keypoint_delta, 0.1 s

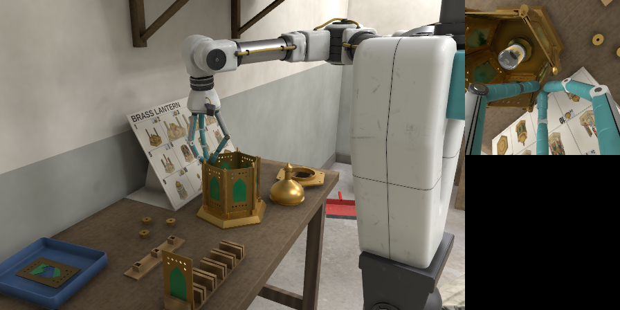R -70 359 973, 3 99 11, -97 0 23, 5, tips 0 -11 197, 7 4 197, -7 4 197. Base. Camera 511, 0 33 94, 100 1 0

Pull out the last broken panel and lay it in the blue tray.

R500503500514500497486500504t500496502i508504502m492504502 B500500500
